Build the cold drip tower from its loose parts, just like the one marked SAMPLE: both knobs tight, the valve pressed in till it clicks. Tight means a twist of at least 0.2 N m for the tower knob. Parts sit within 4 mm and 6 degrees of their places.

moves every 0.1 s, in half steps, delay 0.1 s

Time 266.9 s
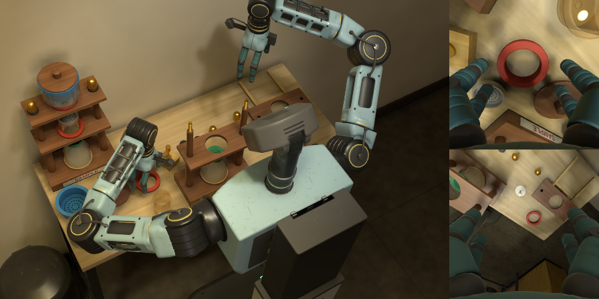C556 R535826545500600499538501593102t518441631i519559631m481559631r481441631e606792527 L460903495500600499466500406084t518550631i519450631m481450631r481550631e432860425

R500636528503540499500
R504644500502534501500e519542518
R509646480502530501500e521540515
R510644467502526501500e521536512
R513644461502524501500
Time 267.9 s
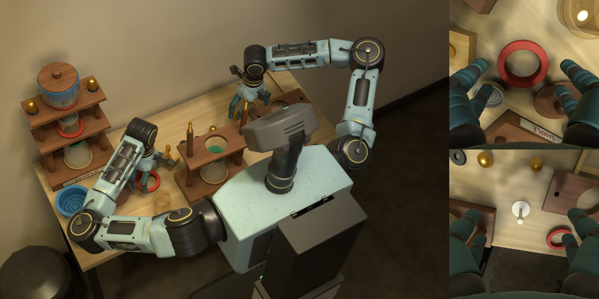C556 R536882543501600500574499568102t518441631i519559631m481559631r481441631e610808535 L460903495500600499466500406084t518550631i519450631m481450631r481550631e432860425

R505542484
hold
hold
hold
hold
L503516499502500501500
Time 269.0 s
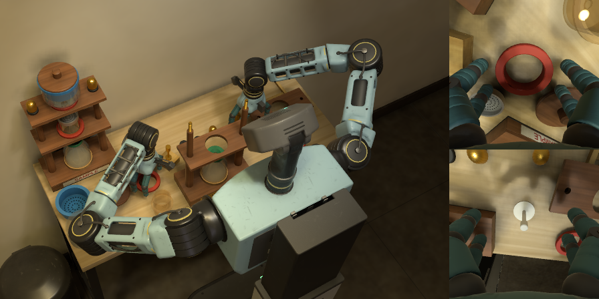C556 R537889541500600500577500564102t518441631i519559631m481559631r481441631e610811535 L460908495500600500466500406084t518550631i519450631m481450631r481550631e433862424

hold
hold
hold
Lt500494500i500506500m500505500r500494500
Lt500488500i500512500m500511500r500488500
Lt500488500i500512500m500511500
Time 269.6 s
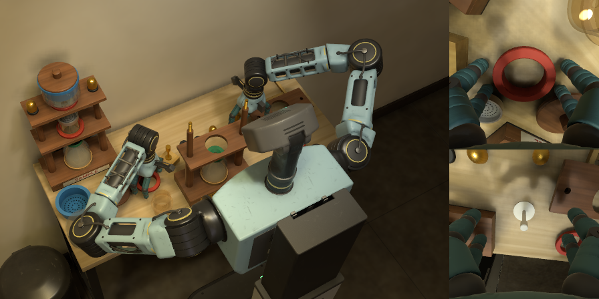C556 R537889541500600500577500564102t518441631i519559631m481559631r481441631e610811535 L460910495500600500466500406082t518549631i519451631m481451631r481549631e434862424

Lt500498500i500504500m500504500r500496500
Lt500493499i500513499m500512499r500488499
Lt500485498i500525497m500523497r500477497
Lt500480497i500530494m500529495r500471494
hold
L501494498t500483498i500528495m500526495r500473495
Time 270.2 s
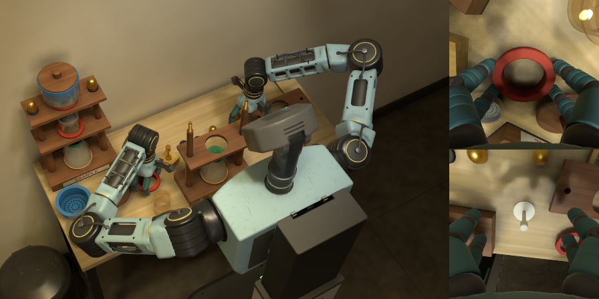C556 R537889541500600500577500564102t518441631i519559631m481559631r481441631e610811535 L460911495500600500466500406063t519539631i519460631m481461631r481539631e433862424

L501474498t500485499i500525496m500524496r500476496
L501448498t500486499i500524497m500522497r500478497
L500412496t500487499i500522497m500521497r500479497
L497386489m500520497e481450510
L493370473500506500500e469422498
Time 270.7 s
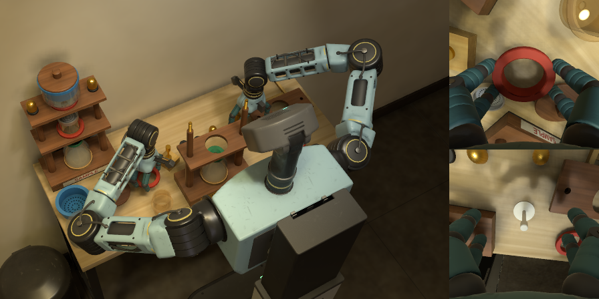C556 R537889541500600500577500564102t518441631i519559631m481559631r481441631e610811535 L460904495500600500466500406063t519539631i519460631m481460631r481539631e433860424

L487366458500514500500e463402481
L485366443500520500500e465398465
L483368434498522499500e471400455
L483368430498522499500e481412454
L483368430498522499500e485416447
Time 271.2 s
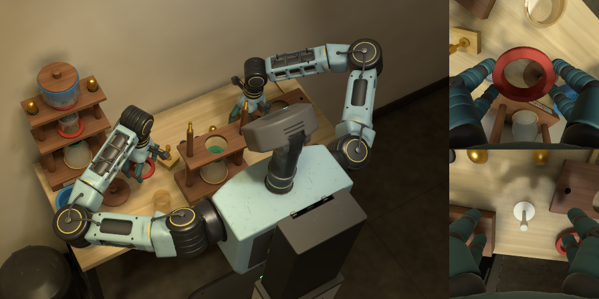C556 R537889541500600500577500564102t518441631i519559631m481559631r481441631e610811535 L458877486499600501456501410063t519539631i519460631m481460631r481539631e426844420

L483368430498522499500e490422450
L481368429498522499500e499426451
L483368430498522499500e501432454
L483370430498522499500e506432455
L490370434498522499500e511420453
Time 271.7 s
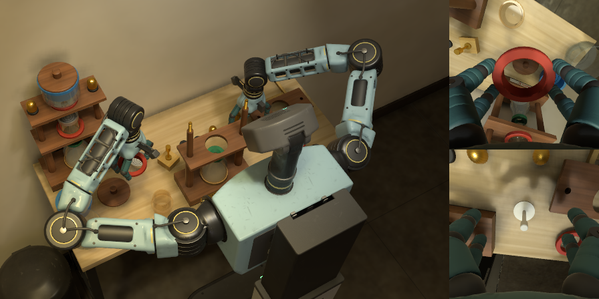C556 R537889541500600500577500564102t518441631i519559631m481559631r481441631e610811535 L454854474499600501445501417063t519539631i519460631m481460631r481539631e425828410

L499370439498524499500e521402452
L522372450498528499500e527392465
L548378465498534499500e532392481
L579396488498540499500e534396513
R503500499 L602418511498544499500
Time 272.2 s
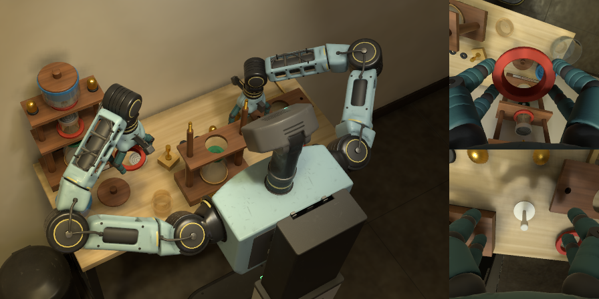C556 R537889541500600500577500564102t518441631i519559631m481559631r481441631e610811535 L457827463500600501429500430063t519539631i519460631m481460631r481539631e428811402

L621444531500544500500t499488499i501522497m501520497r501480497
L631466546500542500500
L635480554501540498500e543430590
L638488557499538497500e551434595
L638490557499538497500e559440597
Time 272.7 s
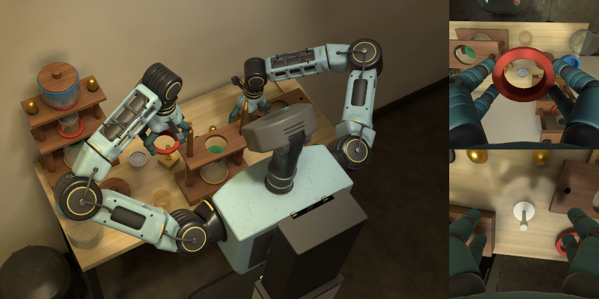C556 R537890541500600500577500564102t518441631i519559631m481559631r481441631e610811535 L480818470499600500412499452063t519539631i519460631m481460631r481539631e435794414

L638492557499538497500e566448601
L637496559502538497500e572456602
L636502561502540497500e578464601
L624514561502544497500e575478597
L610530562502548497500e569494591
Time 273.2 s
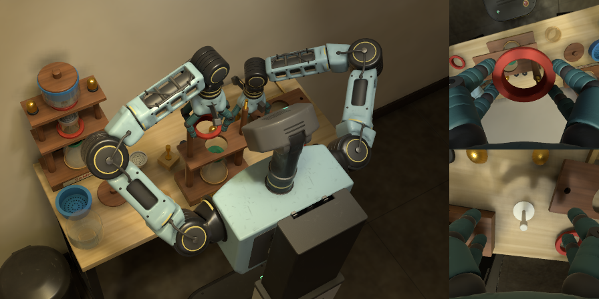C556 R537889541500600500577500564102t518441631i519559631m481559631r481441631e610811535 L506817482499600499403499476063t519539631i519460631m481460631r481539631e448783433

L587560562502544497500e551512583
L561588561502538497500e533528575
L529612554501530498500e507540560
L499626546503526499500i501522497m501520497r501479497e487550546
L476634537503522499500i501522497m501520497r501479497e470556531
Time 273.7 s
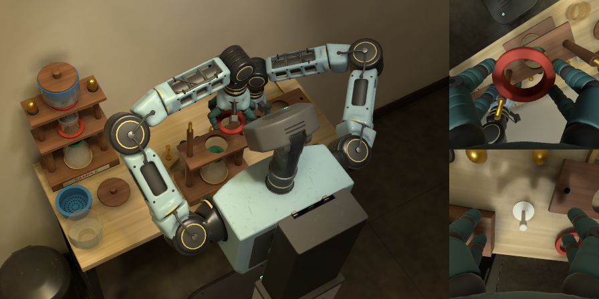C556 R537890541500600500577500564102t518441631i519559631m481559631r481441631e610811535 L519831494500600499400500502063t519539631i519460631m481460631r481539631e458785449

L461636531504520498500i501522497m501520497r501479497e462560522
L457624526501518498500i501522497m501520497r501480497e463556516
L460608521501516498500i501522497m501520497r501480497
L471574513i501522497m501520497r501480497
L485542505i501522497m501520497r501479497
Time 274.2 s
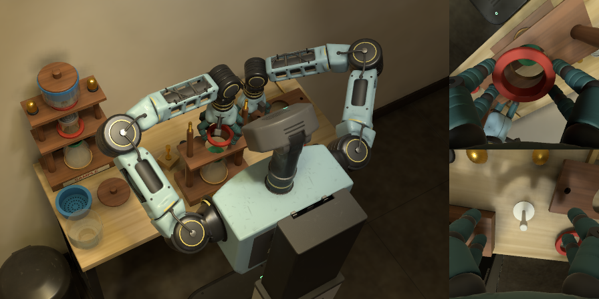C556 R537890541500600500577500564102t518441631i519559631m481559631r481441631e610811535 L512855500500600499401500515063t519539631i519460631m481460631r481539631e452795454

Li501522497m501520497r501479497
Li501522497m501520497r501480497
Li501522497m501520497r501480497
Li501522497m501520497r501480497
Li501522497m501520497r501480497
Li501522497m502520497r502480497
L499502497i502522497m502520497r502480497
L498508496502502501500i502522497m502520497r502480497
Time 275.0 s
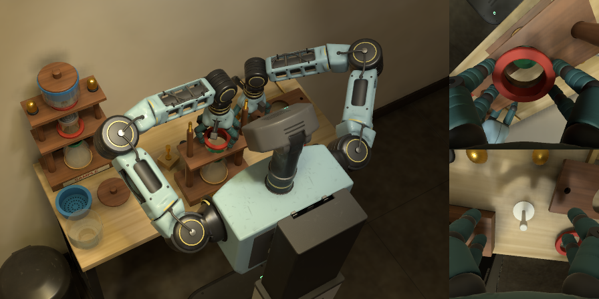C556 R537890541500600500577500564102t518441631i519559631m481559631r481441631e610811535 L511858501500600500401500516063t519539631i519460631m481460631r481539631e451798455

L498514496i502522497m502520497r502480497
L498516496i502522497m502520497r502479497
L499518497499500502500i502522497m502520497r502479497
L499520497i502522497m502520497r502480497
L501518498i502522497m502520497r502480497
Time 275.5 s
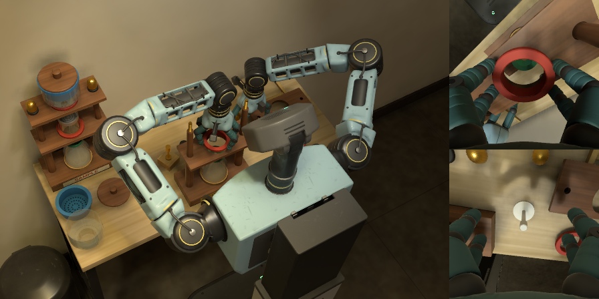C556 R537890541500600500577500564102t518441631i519559631m481559631r481441631e610811535 L511861501500600500401500517063t519539631i519460631m481460631r481539631e450798455

Li502522497m502520497r502480497
L500506496i502522497m502520497r502480497
Li502522497m502520497r502480497
Li502522497m502520497r502480497
Li502522497m502520497r502480497
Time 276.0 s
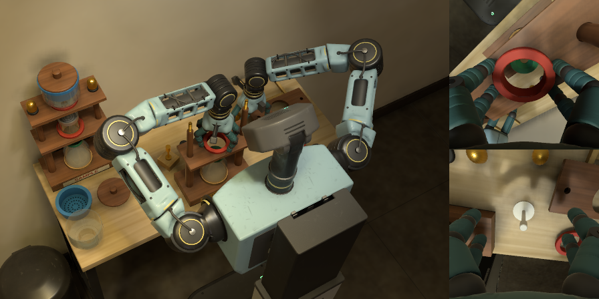C556 R537890541500600500577500564102t518441631i519559631m481559631r481441631e610811535 L511863501499600500401499517063t519539631i519460631m481460631r481539631e450799456

Li502522497m502520497r502480497
Lt500493500i501512499m501511499r501489499
Lt500499500i500501500m500501500r500499500
Lt500502500i500498500m500498500r500502500
Lt500504500i500496500m500496500r500504500
Lt500509500i500491500m500491500r500509500
Lt500510500i500490500m500490500r500510500
Lt500506500i500495500m500490500r500509500
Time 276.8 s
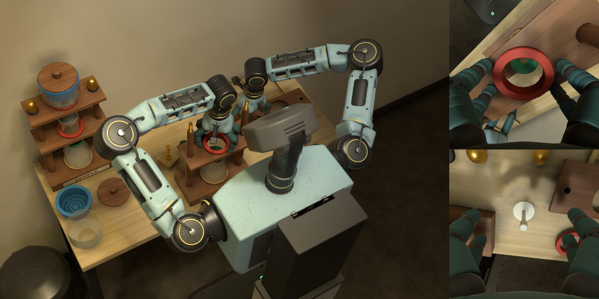C556 R537890541500600500577500564102t518441631i519559631m481559631r481441631e610811535 L511863501499600500401499517076t519546631i519454631m481454631r481545631e450799456

Lt500501500r500503500
Lm500496499
Lm500499500r500498500
L501490498m500502500
L501468498m500504500r500499500
L501438498e504476489
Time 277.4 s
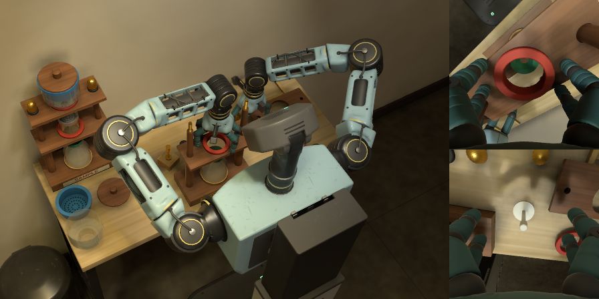C556 R537890541500600500577500564102t518441631i519559631m481559631r481441631e610811535 L511863501499600500401499517083t519549631i519450631m481447631r481550631e450799456

L498402499501502498500e508464482
L499374497501506498500e514458480
L499358497e518456481
L499350495500508500500e524456482
L495348493500508500500e528456484
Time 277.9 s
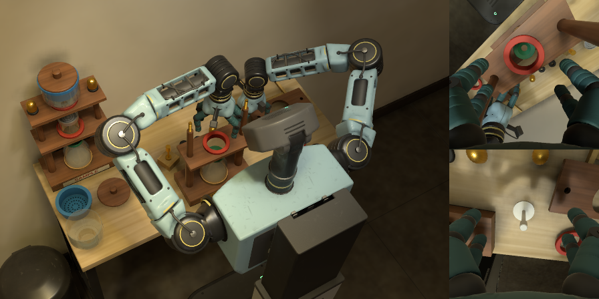C556 R537890541500600500577500564102t518441631i519559631m481559631r481441631e610811535 L511842501500600500402500519083t519549631i519450631m481450631r481549631e452793452

L486350485500510500500e524460479
L471356474500510500500e514464471
L449374456500514500500e495474460
L422400439500516500500e467488446
L403438425499518502500e443506432
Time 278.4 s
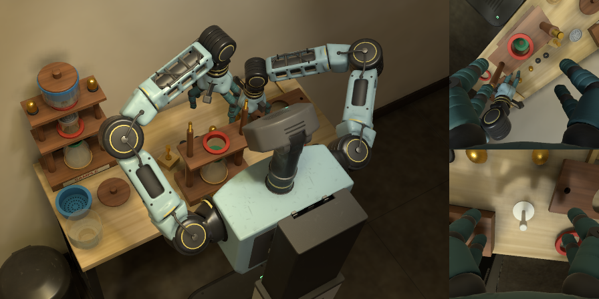C556 R537890541500600500577500564102t518441631i519559631m481559631r481441631e610811535 L507817498500600500403500525083t519549631i519450631m481450631r481549631e455785447

L390482415499518502500e428516409
L392526416499518502500e420532403
L403568425499516502500e420550407
L421600438497516501500e425564422
L440624451497512501500e435572437
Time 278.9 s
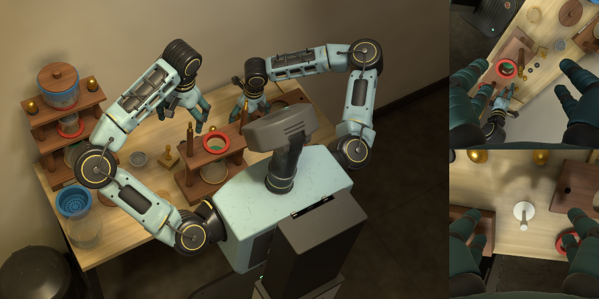C556 R537889541500600500577500564102t518441631i519559631m481559631r481441631e610811535 L488814484500600501407500536083t519549631i519450631m481450631r481549631e442789430

L457638463497510501500e447572448
L469644473499508502500e455570458
L476648477499508502500e464568467
L482650480500508500500e469566470
L483650481500508500500
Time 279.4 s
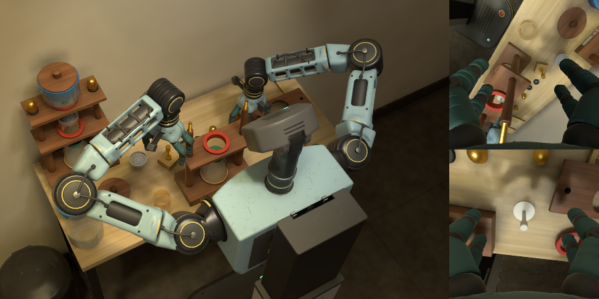C556 R537889541500600500577500564102t518441631i519559631m481559631r481441631e610811535 L478843477500600500410499543083t519549631i519450631m481450631r481549631e431803420

L485650482500508500500
L485648482500508500500
L484648484500508500500
L484640484500508500500
L486624485
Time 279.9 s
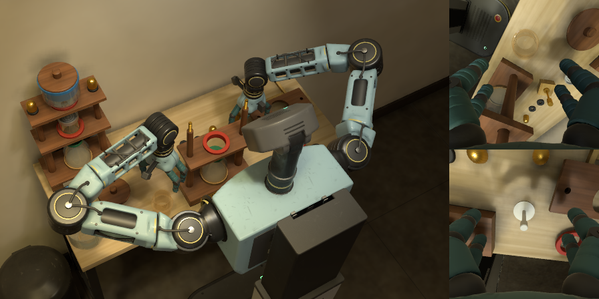C556 R537889541500600500577500564102t518441631i519559631m481559631r481441631e610811535 L475872474500600500412500548083t519549631i519450631m481450631r481549631e426816415

L489596487502504501500
L494560490
L499528495502502501500
hold
hold
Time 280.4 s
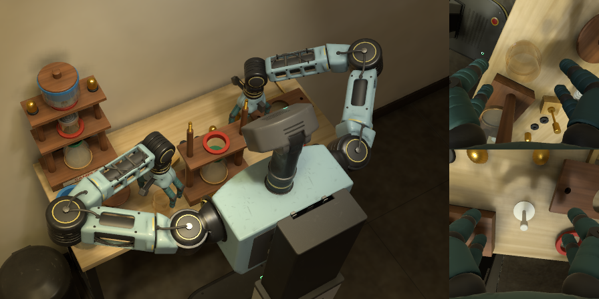C556 R537889541500600500577500564102t518441631i519559631m481559631r481441631e610811535 L473887472500600500413500550083t519549631i519450631m481450631r481549631e425823413

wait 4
L500500500
hold
hold
hold
L504516500t500495500i500504500m500505500r500495500
L505534499t500488500i500511500m500513500r500488500
L505550499500498500500t500488500i500512500r500488500
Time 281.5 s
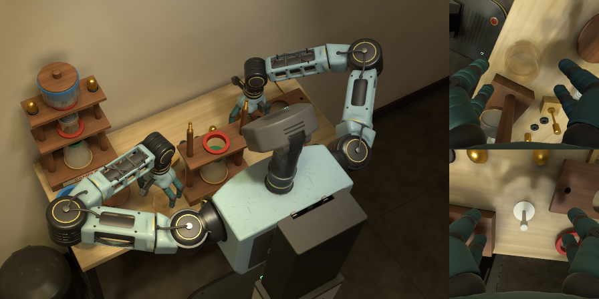C556 R537889541500600500577500564102t518441631i519559631m481559631r481441631e610811535 L473889472500600500414500550078t519546631i519452631m481453631r481547631e425824413

L504554498t500495500i500504500m500505500r500495500
L504540498t500497500i500505500m500504500r500496500
Lt500497500i500504500m500505500r500496500
Lt500492499i500511499m500512499r500489499
Lt500497500i500504500m500504500r500496500
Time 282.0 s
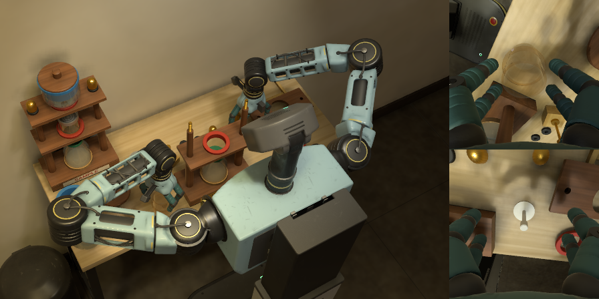C556 R537889541500600500577500564102t518441631i519559631m481559631r481441631e610811535 L473897472500600500413500550057t519536631i519463631m481464631r481537631e425827415

Lt500502500i500499500m500498500r500502500
hold
hold
Lt500494500i500506500m500506500r500493500
Lt500498500i500504500m500503500r500496500
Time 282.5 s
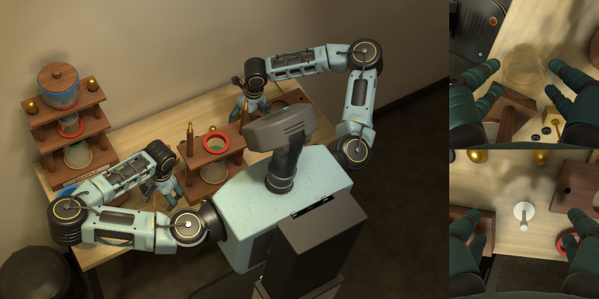C556 R537889541500600500577500564102t518441631i519559631m481559631r481441631e610811535 L473897472500600500413500550056t519536631i519464631m481465631r481536631e425827415

Lt500492499i500513498m500513498r500487498
Lt500495500i500505500m500505500r500495500
Li500505500m500504500r500495500
Lt500499500m500502500
Lt500492498i500514496m500513497r500486496
Lt500485496i500524492m500523493r500476492
Lt500482495i500528489m500527490r500472490
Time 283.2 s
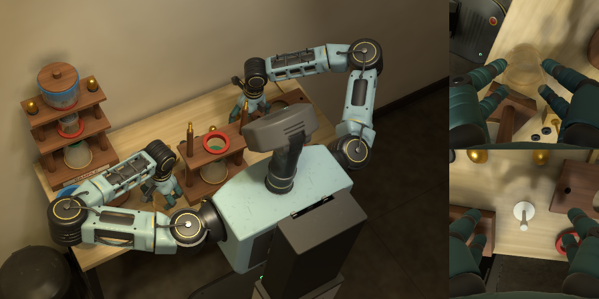C556 R537889541500600500577500564102t518441631i519559631m481559631r481441631e610811535 L473897472500600500413500550039t519528631i519473631m481474630r481527631e425827415

Li500527490
L501496498t499484495r500474490
L501476498i500527490
L501450498e501476494
L501414498
L501386498
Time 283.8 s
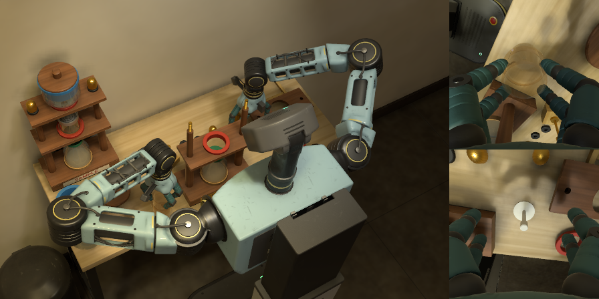C556 R537890541500600500577500564102t518441631i519559631m481559631r481441631e610811535 L473895472500600500413500550036t519526630i519474630m481475630r481525630e425826415

L503366499
L503358499
L503354499e507448495
L509356496e511444502
L532366489498502499500
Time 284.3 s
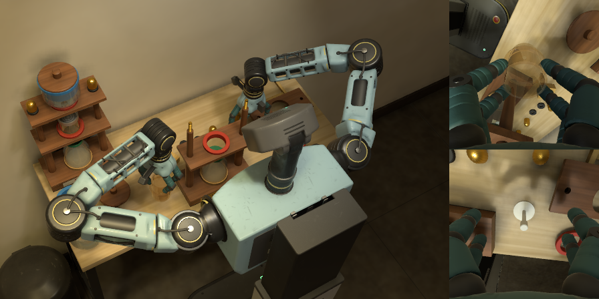C556 R537889541500600500577500564102t518441631i519559631m481559631r481441631e610811535 L473870472500600501413499549036t519526630i519474630m481476630r481525630e426818412

L560380480
L590400474
L610418467
L624434466e540424563
L630442472e550420569
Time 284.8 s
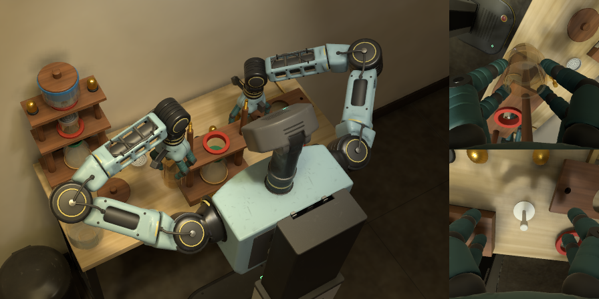C556 R537890541500600500577500564102t518441631i519559631m481559631r481441631e610811535 L484848469499600501413499550036t519526630i519474630m481476630r481525630e429806418

L628444496e563420578
L617442526e571428588
L592442565e572446591
L564444597e568464586
L534454620e560480579
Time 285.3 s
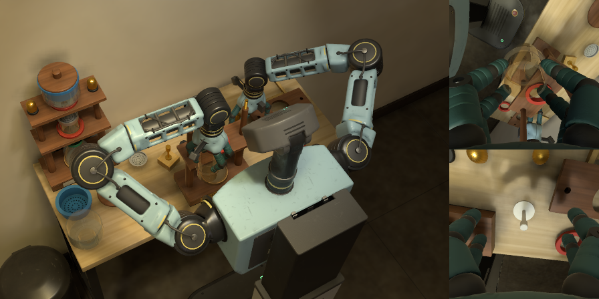C556 R537889541500600500577500564102t518441631i519559631m481559631r481441631e610811535 L507836470499600500413499550036t519526630i519474630m481475630r481525630e441791433

L515470629e553494575
L504502628e544508572
L501536617e533522566
L499564585e519528551
L499576553e505530535
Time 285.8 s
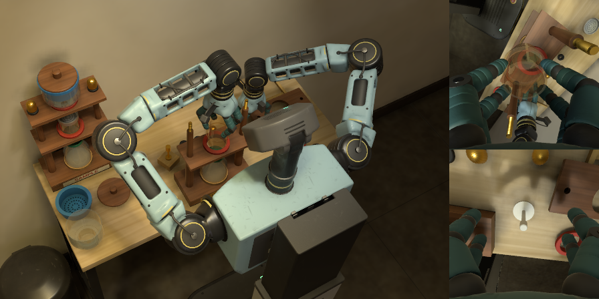C556 R537890541500600500577500564102t518441631i519559631m481559631r481441631e610811536 L511832494500600499413501550036t519526630i519474630m481476630r481525630e452789448

L499560525
L499536509
hold
hold
L499500497
